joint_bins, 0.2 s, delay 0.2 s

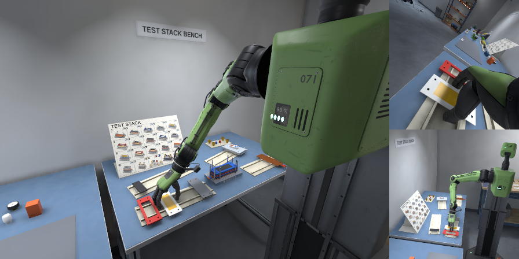R joints -55 62 104 -10 58, 238 -407 21, 1 1 -100, 100 10 1, 68, tips 15 5 125, 23 89 126, 6 88 126, -10 40 66. Torso joints 829. Base. Camera 413 197 559, -42 -85 -32, -90 44 1

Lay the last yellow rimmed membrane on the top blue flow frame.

128 128 128 128 128 126 128 136 128 128 120 128 128 120 128 128 128 128 128 128 128 128
